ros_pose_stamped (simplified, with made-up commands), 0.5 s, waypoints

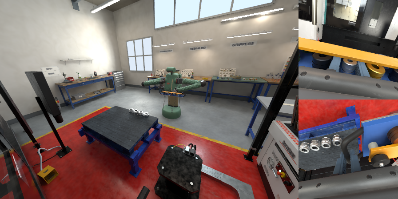R 738 12 911, 50 0 -87, 0 100 0, 12. L 738 262 915, 100 0 8, 1 -100 -1, 31. Base. Camera 2405 844 1537, -77 -50 -39, -53 85 -5
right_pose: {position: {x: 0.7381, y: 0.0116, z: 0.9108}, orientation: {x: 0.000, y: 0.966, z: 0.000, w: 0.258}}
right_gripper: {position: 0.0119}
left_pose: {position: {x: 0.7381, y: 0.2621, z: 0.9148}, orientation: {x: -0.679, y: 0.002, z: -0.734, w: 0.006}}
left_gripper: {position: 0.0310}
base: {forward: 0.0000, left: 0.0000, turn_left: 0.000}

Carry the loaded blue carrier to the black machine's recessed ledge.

right_pose: {position: {x: 0.7366, y: 0.0129, z: 0.9125}, orientation: {x: 0.000, y: 0.966, z: 0.001, w: 0.258}}
right_gripper: {position: 0.0003}
left_pose: {position: {x: 0.7369, y: 0.2632, z: 0.9214}, orientation: {x: -0.672, y: 0.010, z: -0.741, w: 0.008}}
left_gripper: {position: 0.0309}
base: {forward: 0.0462, left: -0.0971, turn_left: -0.002}
